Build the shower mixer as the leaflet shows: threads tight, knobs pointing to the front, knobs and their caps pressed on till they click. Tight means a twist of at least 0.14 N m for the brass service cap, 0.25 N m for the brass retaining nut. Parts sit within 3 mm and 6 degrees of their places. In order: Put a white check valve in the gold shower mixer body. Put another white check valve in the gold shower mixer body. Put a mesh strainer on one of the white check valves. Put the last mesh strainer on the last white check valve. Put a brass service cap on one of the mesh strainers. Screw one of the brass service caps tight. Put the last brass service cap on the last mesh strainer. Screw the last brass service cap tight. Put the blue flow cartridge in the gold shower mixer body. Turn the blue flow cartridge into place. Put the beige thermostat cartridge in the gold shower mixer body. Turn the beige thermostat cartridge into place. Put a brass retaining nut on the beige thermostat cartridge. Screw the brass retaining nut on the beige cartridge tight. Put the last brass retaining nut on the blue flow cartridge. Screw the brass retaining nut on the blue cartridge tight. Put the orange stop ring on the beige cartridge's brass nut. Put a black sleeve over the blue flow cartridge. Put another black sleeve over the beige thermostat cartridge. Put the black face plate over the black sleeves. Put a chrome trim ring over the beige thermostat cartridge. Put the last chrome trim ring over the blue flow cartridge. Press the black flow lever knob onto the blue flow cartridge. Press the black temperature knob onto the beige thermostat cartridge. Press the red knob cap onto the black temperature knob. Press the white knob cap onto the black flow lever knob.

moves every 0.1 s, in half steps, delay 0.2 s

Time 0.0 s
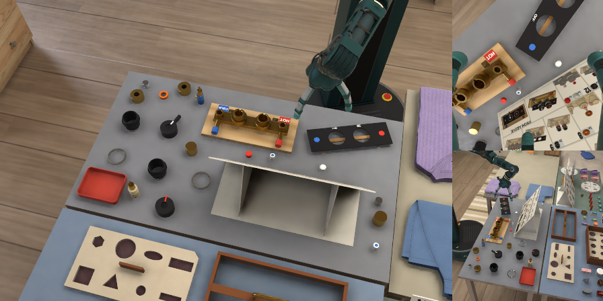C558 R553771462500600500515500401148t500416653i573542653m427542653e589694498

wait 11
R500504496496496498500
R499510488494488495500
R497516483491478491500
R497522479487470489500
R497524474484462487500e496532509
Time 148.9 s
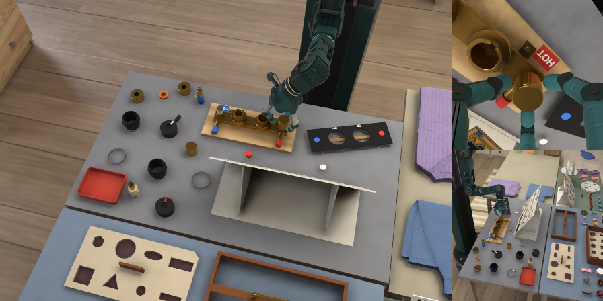C558 R531811472500600499600500504045t500470653i526515652m473515652e566767535

R500500500500442500500
R501498498497468501500
R500500500497490501500
hold
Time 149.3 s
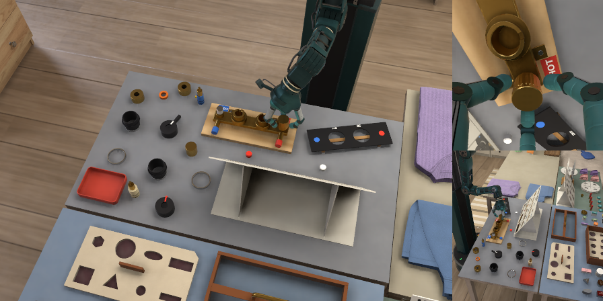C558 R531811472501600500588500547045t500470653i526515652m473515652e569766541

R500500500500500500500
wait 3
Rt500504500i497498500m503498500
Rt500505500i496497500m504498500
Rt500505500m504498500
Rt500505500i496497500m504498500
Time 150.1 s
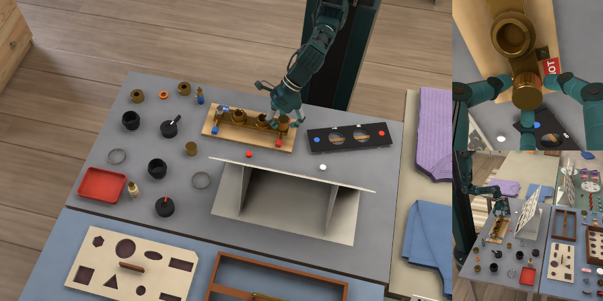C558 R531810472500600499586500551044t500470653i526515652m474515652e570766542

Rt500505500i496497500m504498500
Rt500501500i496497500m504498500
Ri499500500m501499500
Rt500505498i495497498m505497498
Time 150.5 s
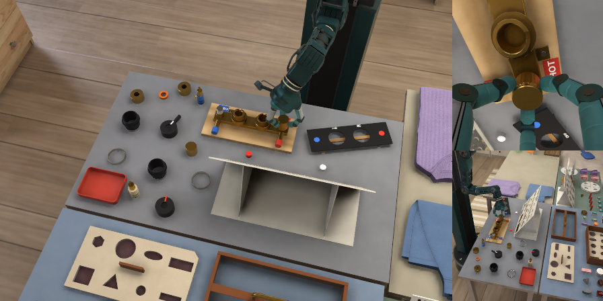C558 R531810472500600499586500551033t500476653i521512653m478513652e570766542

Rt500510496i489494495m510494495
Rt500514494i485491492m514492493
Rt500513495i486492493
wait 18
R500500500500508500500
R500500500500530500500
R500500500501552498500
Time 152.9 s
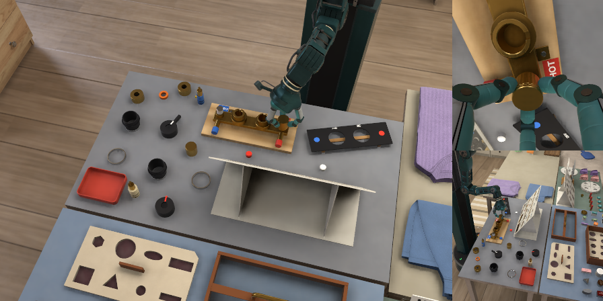C558 R531811472500600499586500551030t500477652i520512652m480512652e570766542

R500500500501564498500
R500500500502566501500
R500500500502564501500
R500500500500556500500
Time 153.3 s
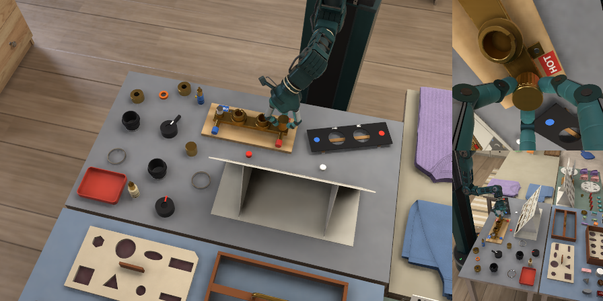C558 R531811472501600498598500522030t500477652i520512652m480512652e568767538

R500500500500534500500
hold
hold
R500500500500500500500t500510496i488493494m512493495
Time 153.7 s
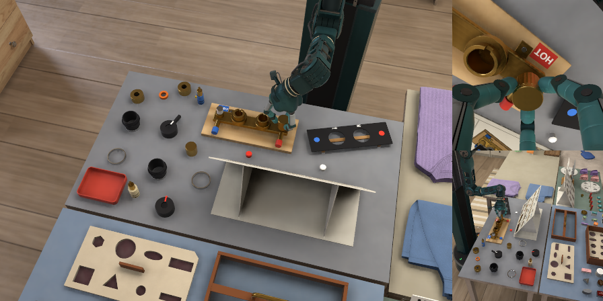C558 R531811472499600498599500485030t500477652i520512652m480512652e566767532

Rt500505498i494497498m505497498
Rt500499500i501500500m499500500
hold
Rt500498500i501501500m499501500
Rt500498500i502501500m498501500
Rt500496500i503502500m497502500
Rt500495500i505503500m495503500
Ri504502500m497502500
